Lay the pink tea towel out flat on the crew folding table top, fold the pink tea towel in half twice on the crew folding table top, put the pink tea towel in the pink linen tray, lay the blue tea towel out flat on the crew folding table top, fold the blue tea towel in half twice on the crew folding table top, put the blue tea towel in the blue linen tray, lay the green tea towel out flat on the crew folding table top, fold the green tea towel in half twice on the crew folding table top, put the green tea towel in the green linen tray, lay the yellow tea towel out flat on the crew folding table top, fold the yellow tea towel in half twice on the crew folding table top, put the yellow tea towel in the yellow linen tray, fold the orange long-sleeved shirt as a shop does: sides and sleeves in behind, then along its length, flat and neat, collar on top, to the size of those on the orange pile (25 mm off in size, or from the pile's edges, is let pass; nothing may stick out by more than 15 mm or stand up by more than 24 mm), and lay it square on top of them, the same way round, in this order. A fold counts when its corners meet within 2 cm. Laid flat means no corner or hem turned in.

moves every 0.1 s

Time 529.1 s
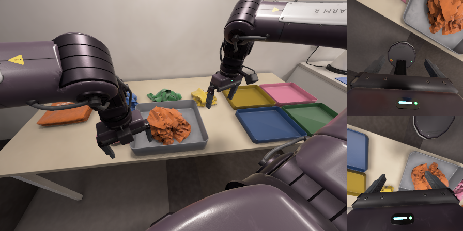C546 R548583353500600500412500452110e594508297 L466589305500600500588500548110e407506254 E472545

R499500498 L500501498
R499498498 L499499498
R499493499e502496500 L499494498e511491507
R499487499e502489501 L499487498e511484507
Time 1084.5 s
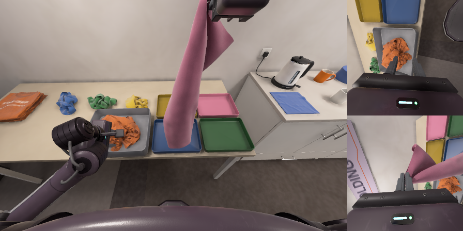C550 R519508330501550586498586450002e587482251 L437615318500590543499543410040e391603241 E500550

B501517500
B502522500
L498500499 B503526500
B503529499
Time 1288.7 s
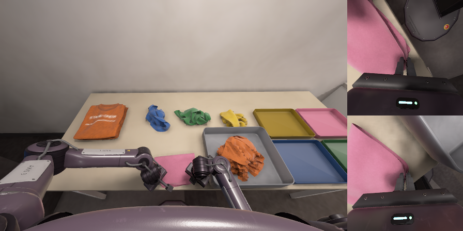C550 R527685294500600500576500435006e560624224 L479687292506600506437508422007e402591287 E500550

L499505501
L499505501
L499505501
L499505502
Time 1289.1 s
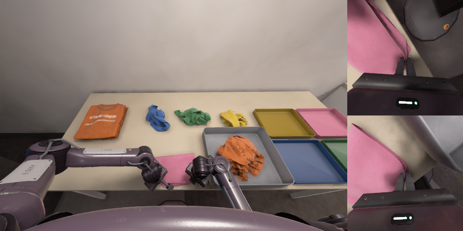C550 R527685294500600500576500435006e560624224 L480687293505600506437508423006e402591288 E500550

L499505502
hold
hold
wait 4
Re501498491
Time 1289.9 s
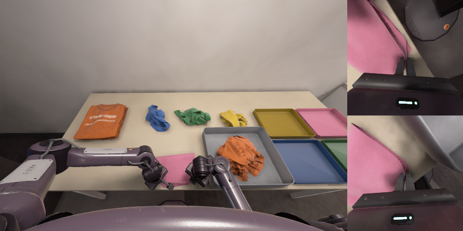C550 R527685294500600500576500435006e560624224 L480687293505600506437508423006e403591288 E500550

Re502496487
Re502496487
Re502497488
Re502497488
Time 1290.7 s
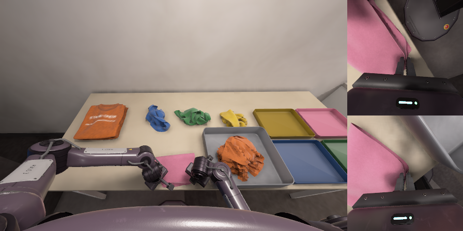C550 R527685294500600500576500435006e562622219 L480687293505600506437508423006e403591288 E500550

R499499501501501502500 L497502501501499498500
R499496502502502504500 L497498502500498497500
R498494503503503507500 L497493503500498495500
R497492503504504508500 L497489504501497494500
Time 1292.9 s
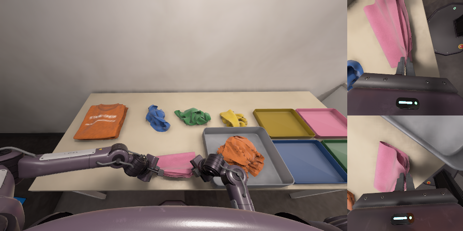C550 R526673303478596518558528423005e556620210 L478672304529593520463531412003e383581275 E500550

R496485518513509499500 L495487514510490494500
R496484519514510500500e558488506 L495486514511490494500
R496483519514509501500e551486512 L495486514511490494500
R495482519513509501500e541487517 L495485515511490494500
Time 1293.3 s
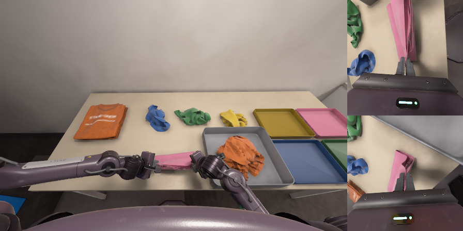C550 R525665312483590541546544423006e583615216 L476664311533585540481548414003e378579268 E500550

R494482520511510502500e529490517 L495484516510491494500
R495482520509510504500e513495510 L495483517508492493500
R495480521508509506500e502499502 L495481519507492493500
R495479520507509507500e497502498 L496479520506492493500
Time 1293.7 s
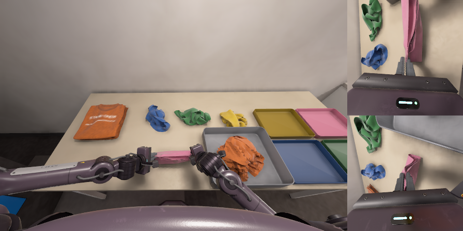C550 R524658320485583554534556424005e590614224 L474658318535577553495558419003e375577264 E500550

R497478519507510507500e496503498 L497478521506493493500
R497478518507510507500e496503499 L497478521505493494500
R495477517506509506500e495503501 L497477519505493494500
R494474513504507505500e494503501 L497473515504495495500
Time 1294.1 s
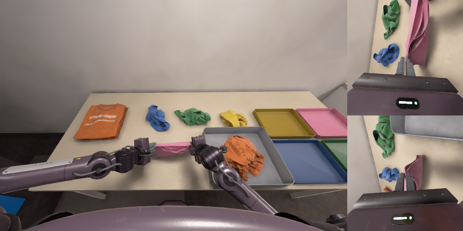C550 R523646330484575565515567427005e589615228 L474646329535568564512565425003e374574264 E500550

R495469508503506504500 L497469511503497497500
R495464503502504503500 L496465507502498498500
R494462500500503502500 L496463504
R494461499500502502500 L496463503
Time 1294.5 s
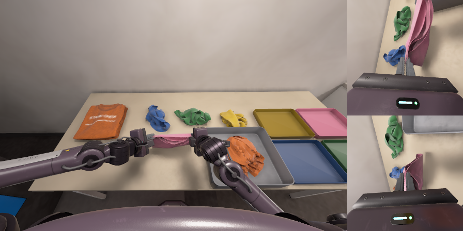C550 R523631333485572567507569428005e588616233 L473631333536565567516566427003e372569262 E500550

R495463499500502502500 L496466503e502488514
R496472499 L497474502
R496483499500501500500 L497484500
R496492498 L498494499
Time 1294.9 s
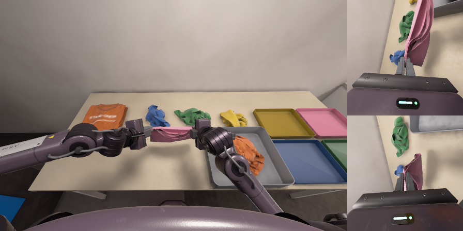C550 R523618333485572567504569427005e582619236 L473618334536565567516566427003e371563263 E500550

L498500499
hold
hold
hold
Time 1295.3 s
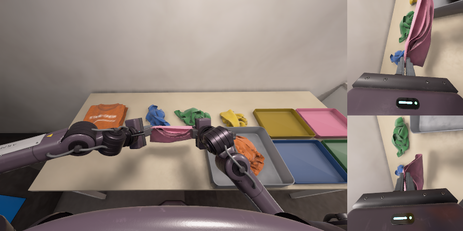C550 R523618333485572567504569427005e582619236 L473617334535565567516566427003e371563263 E500550

hold
hold
hold
hold
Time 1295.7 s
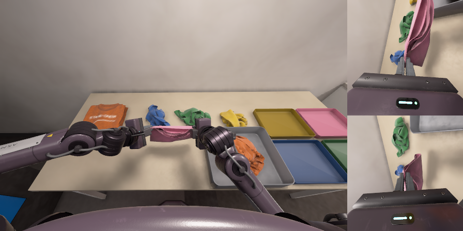C550 R523618333485572567504569427005e582619236 L473617334535565567516566427003e371563263 E500550

hold
hold
hold
hold
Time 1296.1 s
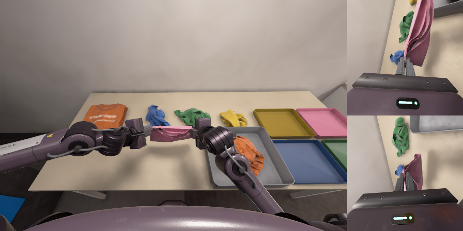C550 R523618333485572567504569427005e582619236 L473617334535565567516566427003e371563263 E500550

R496496501499500501500 L498498501499500500500
R496491505498500503500 L498494504498500500500
R497486510497501505500 L497487509497500500500
R499481514496501506500 L497481513495501501500
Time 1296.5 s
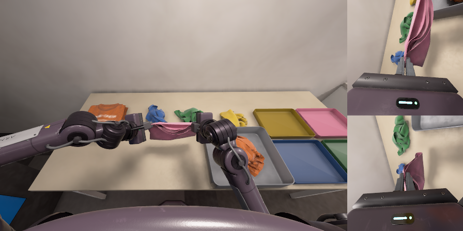C550 R523613337481574565499566425005e567624234 L473613337536568564515564425003e372562266 E500550

R499478516495501507500 L497479516495501501500
R498478515495500507500 L497480517495501501500
R498483510497500505500 L498485512496500500500
R498489505498501503500 L498490506498500500500
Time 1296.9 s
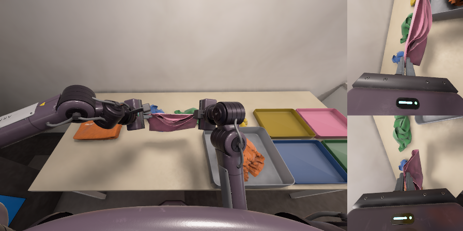C550 R523605343474576560494560421005e544624242 L473605343536572559514559420003e376559273 E500550

R499494502 L499496501
R499497500500500500500 L499499499
R498499499
hold
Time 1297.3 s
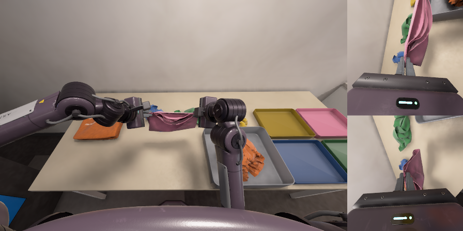C550 R523604343473576559493560420005e542624245 L473604344536572559513559420003e376559275 E500550

hold
hold
hold
Re495498500
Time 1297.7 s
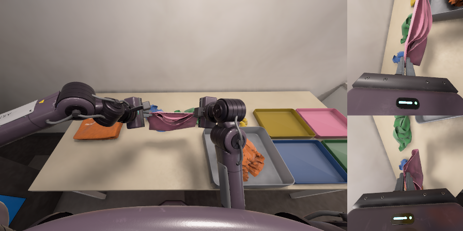C550 R523604343473576559493560420005e542624245 L473604344536572559513559420003e376559275 E500550

Re505499503
Re513500507
Re516501510
Re517500512
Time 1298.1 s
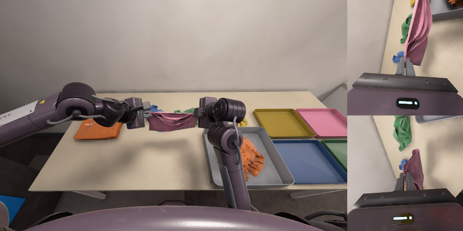C550 R523604343473576559493560420005e550624247 L473604344536572559513559420003e376559274 E500550

Re517498513
Re517497514
Re518496515
Re519494517
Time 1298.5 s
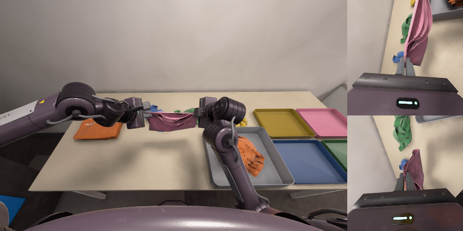C550 R523604343473576559493560420005e560623254 L473604344536572559513559420003e376559274 E500550

Re520492518
Re520491518
Re521489519
Re522487520
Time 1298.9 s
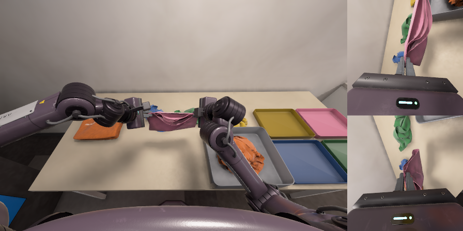C550 R523604343473576560493560420005e570619263 L473604344536572559513559420003e376559274 E500550

Re521486519
Re513491511
hold
hold
hold
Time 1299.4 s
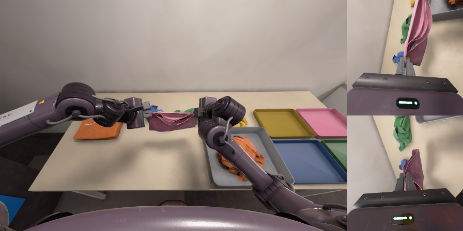C550 R523604343473576559493560420005e576614269 L473604344536572559513559420003e376559274 E500550

hold
hold
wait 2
B499497500
B498492500
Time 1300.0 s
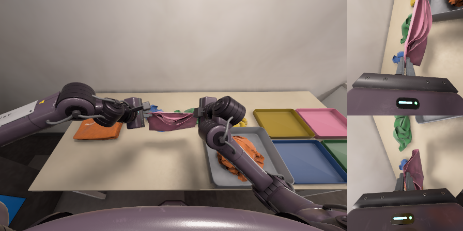C550 R523604343473576559493560420005e576614269 L473604344536572559513559420003e376559274 E500550

B497486500
B496480500
R501500498 B495474500
B493468500
